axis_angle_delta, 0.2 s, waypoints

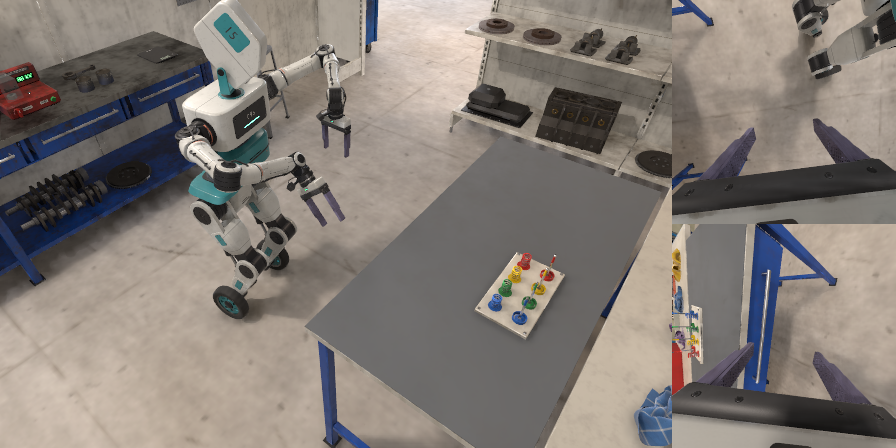R 570 -128 879, 64 -12 -76, -74 15 -65, 110. L 381 259 912, 0 -1 -100, -98 20 0, 107. Base. Camera 1224 -1258 2052, -36 64 -67, 88 47 -2

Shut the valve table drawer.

right position: -3.9 0.2 1.7; rotation: 0.10 0.99 -0.14 3.7; gripper: 12.3
left position: 0.0 0.0 0.0; rotation: 0.94 -0.33 -0.01 0.5; gripper: 12.2
